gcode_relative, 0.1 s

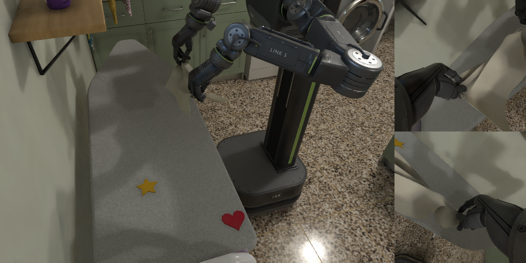R 443 134 1029, -15 2 -99, 99 -8 -15, 0, tips 18 51 98, 18 61 105, 4 29 99, -11 43 103, -23 45 92. L 452 335 1030, 0 0 -100, -100 8 0, 0, tips 17 -41 103, 18 -52 105, 4 -31 101, -10 -40 103, -23 -41 92. Camera 656 1025 1563, -20 -70 -69, -96 28 -1

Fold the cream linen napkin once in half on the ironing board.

T1 G91 G1 X-19.3 Y-1.2 Z-6.7 A0.5 B2.3 C0.0 S0.0
T2 G91 G1 X-18.9 Y-2.4 Z-6.5 A0.2 B1.7 C0.4 S0.0
